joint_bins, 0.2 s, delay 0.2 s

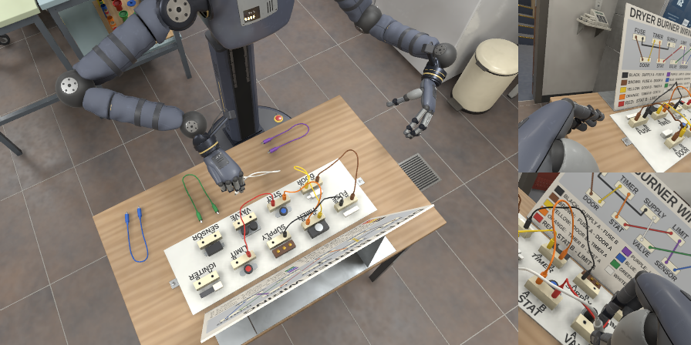R joints 30 78 -57 129 15 -44 69, 475 -286 115, 27 4 -96, 95 14 27, 1, tips 15 35 125, 16 57 126, 7 45 63, -10 42 56, -22 42 51. L joints 17 31 3 88 88 -74 0, 538 236 140, -15 -79 -59, -96 25 -9, 96, tips 15 12 123, 21 -106 124, 4 -106 125, -13 -107 122, -28 -104 102. Torso joints 763. Camera 941 -442 1131, -42 20 -89, 51 86 -4

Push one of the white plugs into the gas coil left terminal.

129 131 129 116 150 153 131 0 128 128 128 128 128 128 128 128 128 128 128 128 128 128 128 128 128 128 128 128 128 128 255 128 128 128 128 128 128 128 128 128 128 128 128 128 128 128 128
